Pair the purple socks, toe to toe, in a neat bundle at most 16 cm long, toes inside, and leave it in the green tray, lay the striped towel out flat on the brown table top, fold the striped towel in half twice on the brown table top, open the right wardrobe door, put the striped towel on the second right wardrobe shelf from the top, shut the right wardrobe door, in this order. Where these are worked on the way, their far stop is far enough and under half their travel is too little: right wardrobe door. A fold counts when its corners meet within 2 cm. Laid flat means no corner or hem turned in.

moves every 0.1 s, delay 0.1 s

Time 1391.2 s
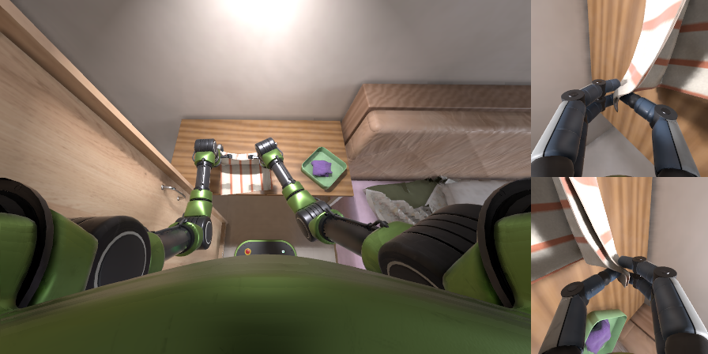C566 R496715379500571571500429571000t500494641i512507644m488506644e535648274 L435715380500571571500571429000t500505641i512493644m488493644e439652266 E500566

R499494526 L498494526
R500495524 L499494523
R501495521 L500495519
R501496517 L501496515
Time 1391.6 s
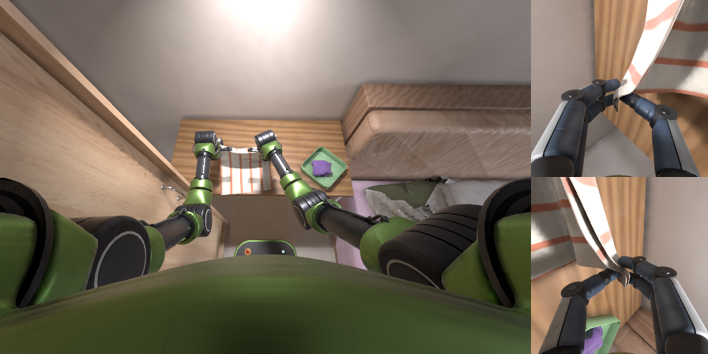C566 R495714387500571571500429571000t500494641i512507644m488506644e532644282 L434714388500571571500571429000t500505641i512493644m488493644e439650274 E500566

R500496512 L501497511
L502499505
R500498500 L502499498
R501500492 L501501489
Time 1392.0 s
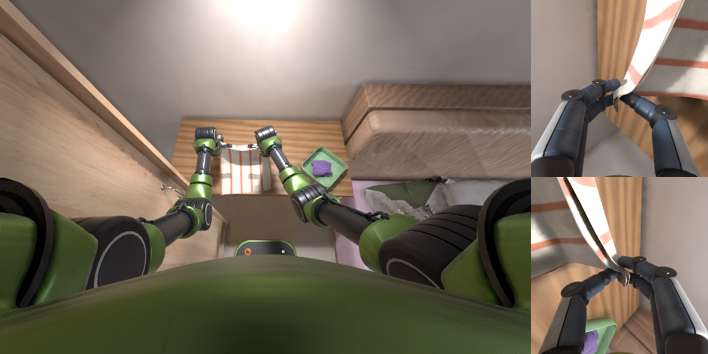C566 R495713391500571571500429571000t500494641i512507644m488506644e531642287 L434713391500571571500571429000t500505641i512493644m488493644e438648279 E500566

R502502484 L501501482
R501503478 L501502476
R501504474 L501502472
R500504471 L501503469
